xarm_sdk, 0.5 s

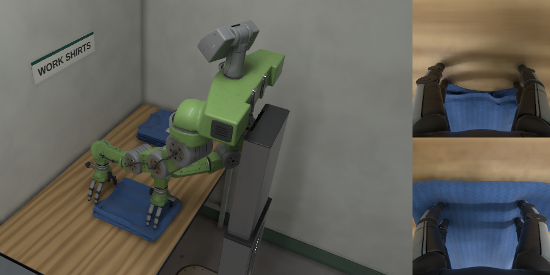R 274 12 822, 1 0 -100, 0 100 0, 126, tips 19 -74 146, 18 74 147, -18 74 147, -18 -74 147. L 588 1 814, 6 1 -100, -3 -100 -1, 126, tips 18 74 147, 18 -75 147, -18 -74 147, -18 74 147. Base. Camera -308 1130 2195, 27 -76 -59, -91 -40 9
right.set_servo_cartesian([273.9, 11.9, 822.3, 179.8, 0.4, 179.8])
right.set_gripper_position(850)
right.move_thumb(18.6, -73.7, 146.3)
right.move_index(18.4, 74.0, 146.7)
right.move_middle(-18.4, 74.1, 146.7)
right.move_ring(-18.4, -73.8, 146.6)
left.set_servo_cartesian([587.6, 0.7, 814.4, -179.6, -3.3, -1.6])
left.set_gripper_position(850)
left.move_thumb(18.4, 74.4, 146.6)
left.move_index(18.4, -74.6, 146.7)
left.move_middle(-18.4, -74.3, 146.6)
left.move_ring(-18.4, 74.0, 146.5)
base.move(0.0, 0.0, 0.0)

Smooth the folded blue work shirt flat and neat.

right.set_servo_cartesian([270.1, 11.4, 823.6, 179.9, 0.1, 179.8])
right.move_thumb(19.5, -73.3, 146.8)
right.move_index(18.4, 72.5, 147.6)
right.move_middle(-18.4, 73.1, 146.5)
right.move_ring(-18.4, -72.4, 147.4)
left.set_servo_cartesian([586.5, 1.5, 811.8, -180.3, -3.4, -1.8])
left.move_thumb(18.4, 74.3, 146.7)
left.move_index(18.4, -73.6, 147.2)
left.move_middle(-18.4, -67.4, 148.8)
left.move_ring(-18.4, 72.5, 147.7)
